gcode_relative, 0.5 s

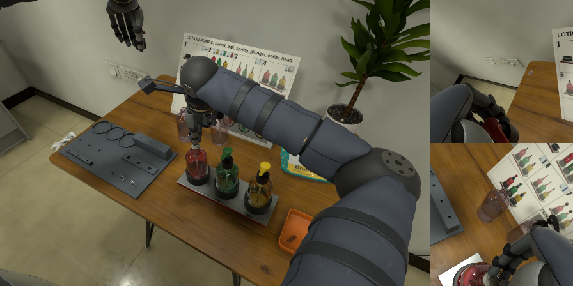R 517 17 169, -23 -2 -97, 91 36 -22, 0, tips 15 40 124, 24 53 126, 6 50 124, -10 43 56, -22 42 51. L 652 234 331, 0 0 -100, -71 -70 0, 21, tips 15 -28 124, 21 -65 126, 4 -62 125, -13 -57 121, -28 -60 109. Base. Camera 136 -197 604, 64 27 -72, 37 -93 -1

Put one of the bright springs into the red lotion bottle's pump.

T1 G91 G1 X-6.7 Y-2.8 Z-1.3 A5.1 B-13.1 C-0.6 S0.0
T2 G91 G1 X0.0 Y0.0 Z0.0 A0.0 B0.0 C0.0 S5.7
